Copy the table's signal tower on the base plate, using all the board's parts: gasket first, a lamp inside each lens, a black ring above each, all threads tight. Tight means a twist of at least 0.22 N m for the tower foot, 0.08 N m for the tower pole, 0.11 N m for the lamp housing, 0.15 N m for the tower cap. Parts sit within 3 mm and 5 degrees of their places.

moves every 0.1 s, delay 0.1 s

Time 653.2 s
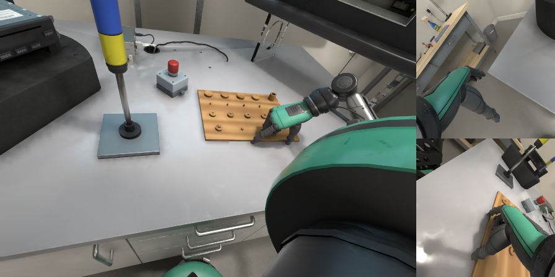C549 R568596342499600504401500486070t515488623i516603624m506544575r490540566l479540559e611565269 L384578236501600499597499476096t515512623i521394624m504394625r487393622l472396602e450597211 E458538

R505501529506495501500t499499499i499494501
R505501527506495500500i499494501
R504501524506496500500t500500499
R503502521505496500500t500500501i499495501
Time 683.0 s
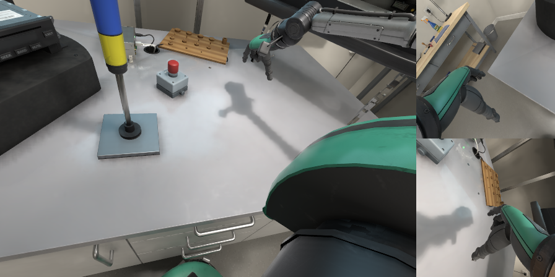C549 R557571398530592523438500578072t515488623i515606623m506544575r490540566l479540559e603506300 L384578236501600499597499476096t515512623i521394624m504394625r487393622l472396602e451598211 E458538

hold
hold
hold
hold
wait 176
done
